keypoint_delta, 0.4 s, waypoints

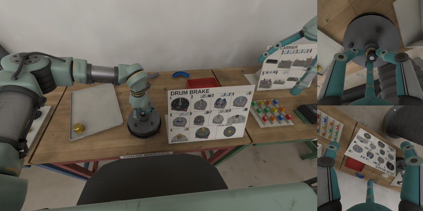R 373 223 296, 0 100 0, -100 0 -9, 142, tips 0 -82 147, 71 41 147, -71 41 147. L -85 536 369, 0 100 0, 100 0 9, 31, tips 0 24 147, 20 -12 147, -20 -12 147. Base. Head -5 52. Camera 681, 0 79 61, 100 0 0

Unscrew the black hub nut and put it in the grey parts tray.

R500500500500500500500500501 L504501497510501493489501505t500505500i505497500m495498500 B500500500
